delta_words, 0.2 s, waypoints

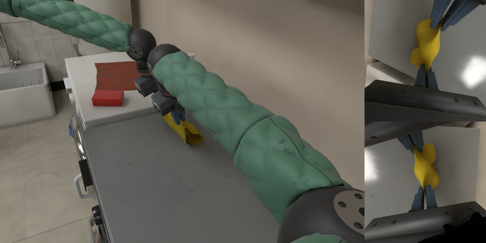R 5 457 662, 17 95 28, 81 -29 51, 8. L -42 467 749, 31 95 4, -81 29 -51, 4. Camera 560, 2 58 82, 100 -3 0

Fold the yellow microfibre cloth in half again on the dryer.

R left 28 down 14 near 18 tipaway 3 ccw 1 tipright 3 close 1 L left 26 down 13 near 17 tipaway 3 tipright 4 close 4
